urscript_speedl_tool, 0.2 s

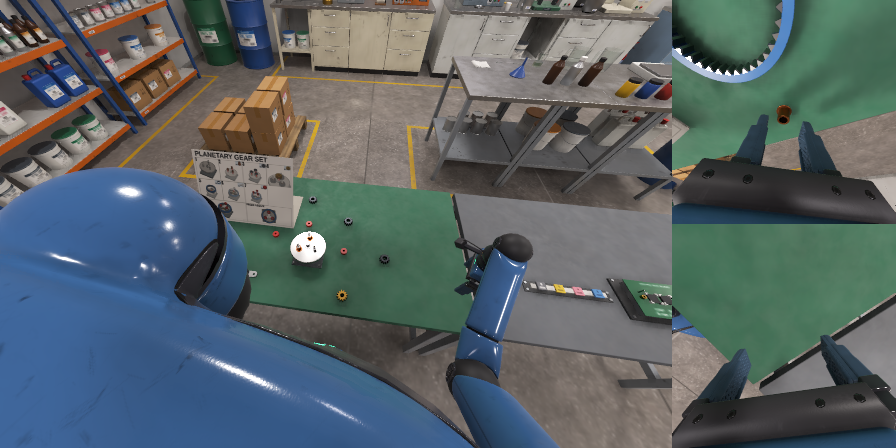R 424 698 289, -2 100 8, 55 -6 84, 94. L -664 769 446, -22 95 22, -72 0 -70, 42. Base. Camera 818, 0 81 59, 100 0 0

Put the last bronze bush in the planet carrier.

speedl(in_tool([0.000, 0.000, 0.000, 0.00, 0.00, 0.00]), a=5) # right
rq_move(0) # right
speedl(in_tool([-0.001, -0.002, 0.060, 0.00, 0.00, 0.00]), a=5) # left
rq_move(141) # left
set_base([0.000, 0.000, 0.00])
